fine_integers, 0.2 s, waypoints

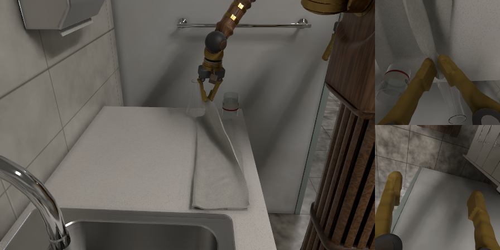R 362 24 256, -1 0 -100, 0 100 0, 100. L 278 509 123, 10 11 -99, -31 95 7, 4. Camera -712 521 538, 88 6 -47, 6 -100 -1
36244,2351,25645,13,-31360,19,10000,27760,50940,12292,-4702,29884,1364,442

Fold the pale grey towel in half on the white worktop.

36254,2328,25636,12,-31362,24,10000,27188,52335,12998,-5125,29818,1217,580
